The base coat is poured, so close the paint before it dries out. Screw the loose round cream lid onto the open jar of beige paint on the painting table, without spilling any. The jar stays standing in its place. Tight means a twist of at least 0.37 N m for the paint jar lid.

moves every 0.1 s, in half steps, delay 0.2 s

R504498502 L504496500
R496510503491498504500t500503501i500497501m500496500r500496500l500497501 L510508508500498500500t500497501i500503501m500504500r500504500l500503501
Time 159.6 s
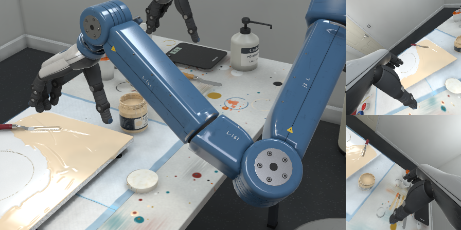C532 R492679673500600500414500550137t521485675i530648677m506649678r482650673l460647646e582602752 L437668540500600500586500450136t521515675i530352677m506351678r482350673l460353646e538662466

R483530506479496509500t500505501i500498501m500499500l500497502 L518524517500492500500t500496501i500505501m500505500r500505500l500503502
R475548512469496515500t500517504i500492503m500495501 L530544528500488500500t500496501m500505500r500505500
R472554514465496517500t500501500i500498500m500498500l500501500 L537556536499484502500t500496501i500505500m500505500r500505500
R473556515462496520500l501500500 L546566541499482502500i500501500m500501500r500505500l500501501
R472556514462496520500i500503499 L551572544500482500500t500488502i500505501m500503500l500504502
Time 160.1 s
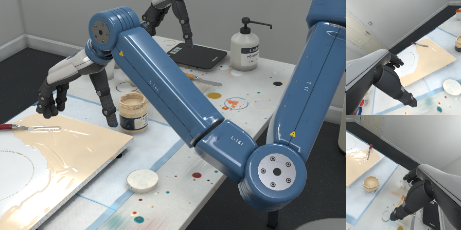C532 R487687673493598483412502547126t521496678i530641679m506645678r482646673l460644647e590611757 L442676545500600500590500457132t521511676i530358678m506357678r482356673l460356648e543667467

R472556514462496520500l500499500 L551574544500482500500t500499500i500501500r500501500l500499500
R472556510463496521500 L548572545500480500500t500499500m500501500l501500500
R474560506463496521500 L547572544500480500500t500489501i500507501m500505500l500499500
R476562503462498520500 L547572544498480499500t500501499i500500499m500501500l501500500
R477562496462498520500 L547576544498482499500t500497500i500502500m500502500l500502501
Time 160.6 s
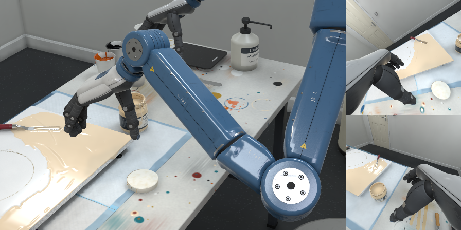C532 R479701673482587453409503542135t521488676i530645678m506645678r482646673l461639650e603629761 L453695555499600500596501473122t521504678i530361678m506360678r482359673l461358648e553680473

R479562493462498520500 L545580543500482500500t500508498i500496499m500498500
R481562489462498520500 L541580541500482500500i500498500m500499500
R482560488462498520500 L539574537500482500500
R483562481462498520500 L533566532500484500500
R486562476464498519500 L528562527500486500500
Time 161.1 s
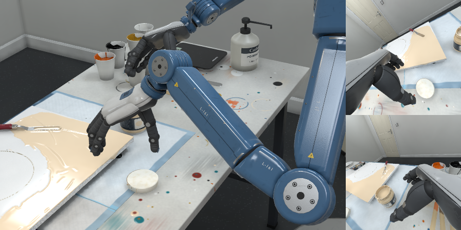C532 R472715670473564428407503537135t521488676i530644678m506645678r482646673l461639650e609646757 L463714566500600500599500490124t521506676i530361678m506360678r482359673l461359649e563692482

R488558473469500515500 L525552521500488500500
R489548471478500511500 L522542519500490500500
R494532478487502507500 L516524513
L508510507
R503502499 L504500500500500500500
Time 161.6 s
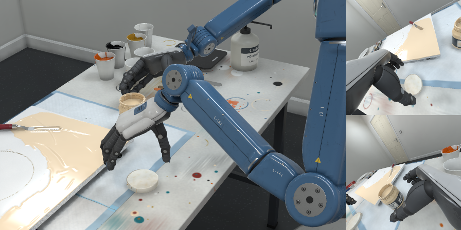C532 R468727663470543415406500533135t521488676i530644678m506645678r482646673l461639650e607660748 L469727571500600500600500500125t521507676i530361678m506360678r482359673l461360649e571698489

hold
hold
hold
hold
R503496499 L504496502
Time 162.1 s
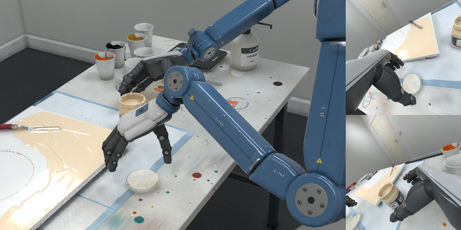C532 R468728663469542415406500535135t521488676i530644678m506645678r482646673l461639650e608663748 L469727571500600500600500500125t521507676i530361678m506360678r482359673l461360649e571698489

L504494502
hold
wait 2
R496504482 L505514498
R486514463 L505532498
R480522441 L508546498
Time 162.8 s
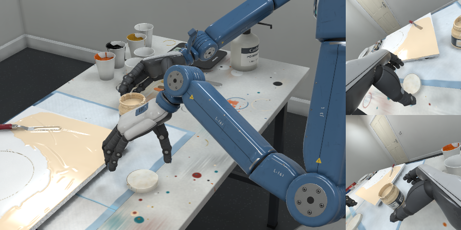C532 R468728662469542415406500535135t521488676i530645678m506645678r482646673l461639650e608663747 L469728571500600500600500500125t521507676i530361678m506360678r482359673l461360649e571698489

R476522436t500504501i500498500m500498500r500498500l499496502 L506546497t500497500i500501500m500502500r500502500l500499499
R478516436t500507501i500494500m500495500r500495500 L508542498t500494500i500505500m500505500r500505500l500501501
R483510445i500491500m500492500r500492500 L505536498t500494500i500508500m500509500r500509500l500504502
R487502457t500504500i500495500m500495500r500495500 L504526500t500494500i500504500m500505500r500505500l500503502e504502502
R492500468t500503500i500496500m500495500r500495500 L504520502t500494500i500504500m500505500r500505500l500504502
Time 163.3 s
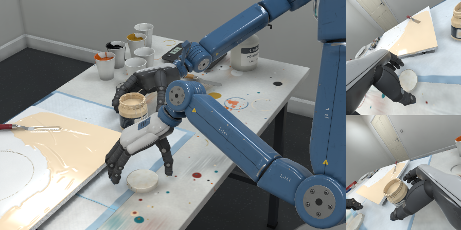C532 R462732647469542415406500534123t522494677i530638678m506640678r482641673l461634652e602672736 L470739570500600500600500500114t522501676i530366678m506365678r482364673l461360650e577699489

R496498482499500502500i500497500m500496500r500495500 Li500501500m500501500r500504500l500505502
Rt500503500m500496500r500496500 L504502502t500487501i500507501m500504500l500505502
Rt500499500i500501500m500499500 Lt500499500i500501500m500502500l500501501
Rt500506500i500497500m500499500r500495500l500498501 Lt500497500i500501500m500501500r500502500l500502501
Rt500499500i500499500m500499500r500499500 Lt500490500i500505500m500503500r500505500l500505502
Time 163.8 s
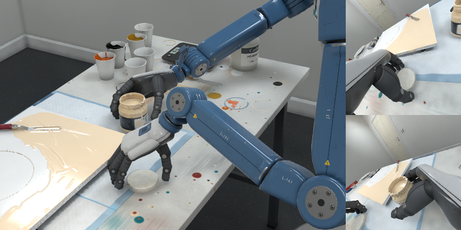C532 R460733642469542415406500534114t522498677i530633678m506634678r482634673l461634652e601675733 L470742571500600500600500500097t522490677i530372679m506371678r482370673l461367653e577700489

Rt500503500i500495500m500495500r500496500l500496502 Lt500498500i500501500r500503500l500501500
Rt500504499i500493500m500492500r500494500l500493502 Lt500497500i500503500m500506500r500505500l500502501
Rt500509499i500490500m500490500r500491500l500491502 Lt500498499i500504499m500508500r500507500l500503501
Rt500509500i500489500m500489500r500489500l500491500 Lt500492500i500509500m500510500r500510500l500506500
Rt500510500i500489500m499500500r500489500l499495499 Lt500490500i500510500m500511500r500511500l500509500
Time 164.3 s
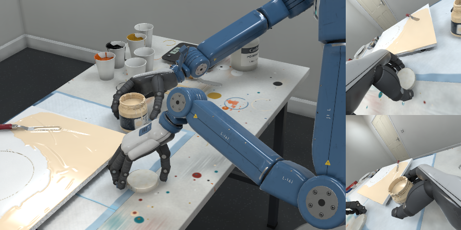C532 R461733642469542415406500534100t522505677i530625678m506627678r482626673l462622656e601675733 L470742570500600500600500500089t522487677i530375678m506377678r482377672l461372655e577700489

Rt500510500i500502500m500502500r500489500 Lt500501500i500511500m500499500r500510500l500510500
Rt500510500r500501500l499496499 Lt500492500i500503500m500501500r500501500l500503500
Rt500503500i500497500m500498500r500499500l500502500 Lt501479498i500507500m500504499r500497500
Rt500514499i500487499m500493499r500498500 Lt502465495i500511499m500508498
Rt501524498i500481499m500490499 Lt502469496i499514499
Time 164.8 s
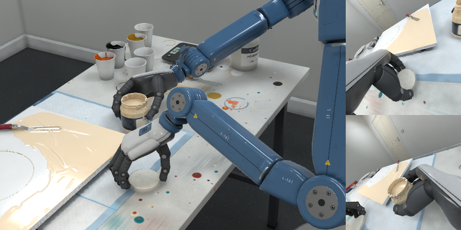C532 R461733642469542415406500534089t522514677i530622678m506626678r482620673l461615655e601675733 L470742571500600500600500500082t522484677i530381678m506380678r482386673l461382655e577700489

Rt501529497i500484499m500492499r500496500 Lt501470495i499518498m500512498r500501500l500502500
Rt501531496i499481499m500491500r500496500l500499500 Lr500502500
Ri499481498m500491499l500496500
Rr501495500
hold
Ri500482498
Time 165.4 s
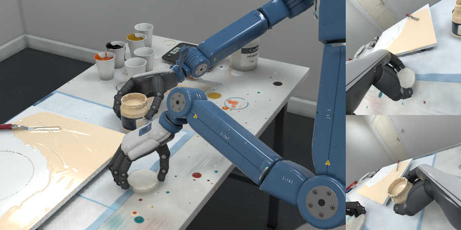C532 R461733642469542415406500534082t522515677i530616678m505620678r482618673l461615656e601675733 L470742571500600500600500500080t522481677i530380678m505379678r482386673l461384655e577700489

hold
hold
R504496502
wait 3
L502472505
L501446510
L499418515
L499408518
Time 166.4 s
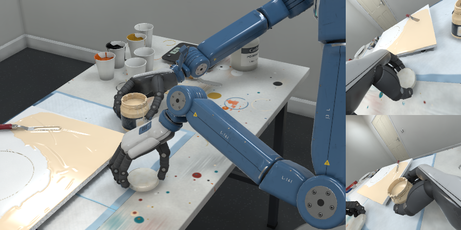C532 R461733642469542415406500534082t522515677i530616678m505620678r482618673l461615656e601675733 L470737571500600500600500500080t522481677i530380678m505379678r482386673l461384655e576700489

L495400529e431500526
L493402542
L489412562
R504498502 L487424577
Rt502532495r500496499 L485446594
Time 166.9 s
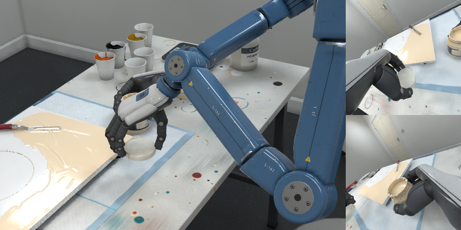C532 R461733642469542415406500534082t522515677i530616678m505620678r482618673l461615656e601675733 L469715580499600500600501500080t522481677i530380678m505379678r482386673l461384655e561701497

L484466603
L481486608
L481492608
L483498605
L486498600e459500587
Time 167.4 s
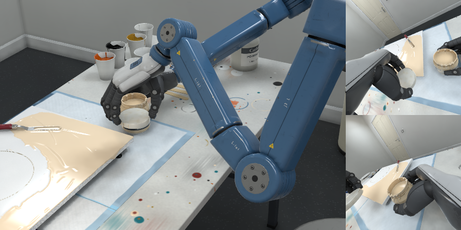C532 R461733643469542415406500534081t522516677i530616678m505620678r482618672l461615656e601675733 L464708605500600500600500500080t522481677i530380678m505379678r482386673l461384655e544704521

L487498589e467496576
L490498577e475496566
L492498560
L496500545
L497498526
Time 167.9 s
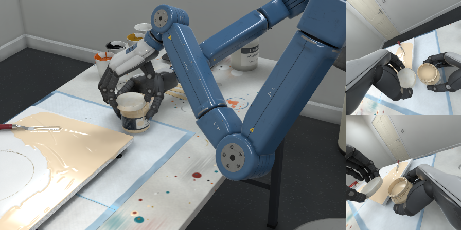C532 R461733643469542415406500534081t522516677i530616678m505620678r482618672l461615656e602675732 L460708626501600499600499500080t522481677i530380678m505379678r482386673l461384655e536704540

L501498510
hold
hold
hold
L505502528
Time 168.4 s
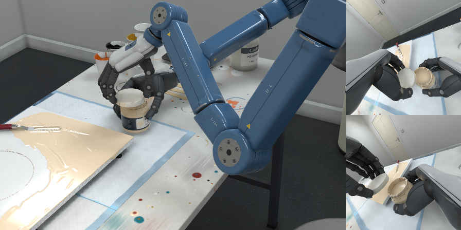C532 R461733643469542415406500534081t522516677i530616678m505620678r482618672l461615656e602675732 L460708629500600500600500500080t522481677i530380678m505379678r482386673l461384655e536704543

L507506554
L510514569
L508518564
L509524546
L504522525
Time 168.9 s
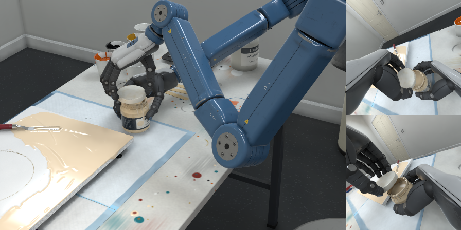C532 R461733643469542415406500534081t522516677i530616678m505620678r482618672l461615656e602675733 L461711641500600500600500500080t522481677i530380678m505379678r482386673l461384655e536704552

L505516507
hold
hold
hold
L500500500
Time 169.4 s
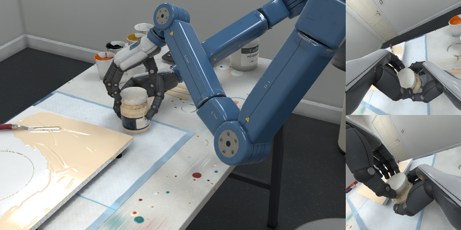C532 R461733643469542415406500534081t522516677i530616678m505620678r482618672l461615656e602675733 L461715644500600500600500500080t522481677i530380678m505379678r482386673l461384655e537704554

L500506500
L503512499
L503512499
L503510499
hold
L503506499
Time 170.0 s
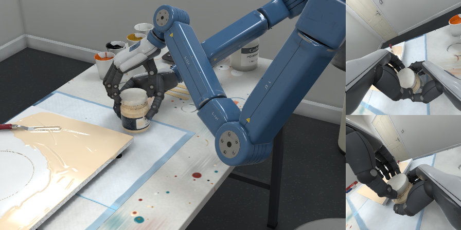C532 R461733643469542415406499534081t522516677i530616678m505620678r482618672l461615656e602675732 L461716644500600500600500500080t522481676i530380678m505379678r482386673l461384655e538705553

L503504499
hold
hold
L503502499
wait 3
Lt501471496i499518499m502512499
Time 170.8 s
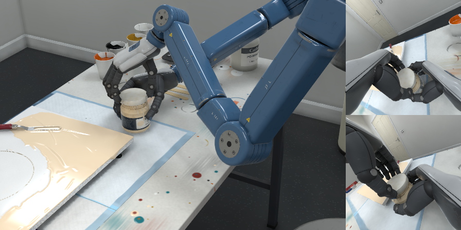C532 R461733643469542415406500534081t522516677i530616678m505620678r482618672l461615656e602675732 L461716644500600500600500500080t521481676i530380678m505379678r482386673l461384655e538705554

L505502498
hold
L507504499
L507502499
hold
L504500497
